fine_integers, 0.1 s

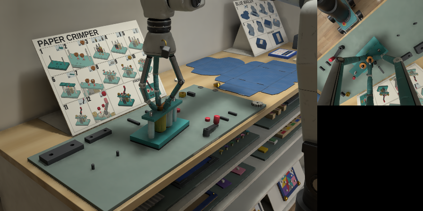R 444 67 108, 1 0 -100, 91 42 1, 18, tips 0 -17 199, 14 7 199, -12 6 199. Base. Camera -152 692 485, 63 -66 -40, -72 -69 -1
44366,6719,10754,16914,26400,86,1765,0,-1650,19892,1389,693,19876,-1224,605,19915,0,0,0

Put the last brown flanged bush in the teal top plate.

44329,6765,10563,16914,26403,84,262,0,-440,19498,244,-250,19372,-100,-375,19411,0,-11,-1
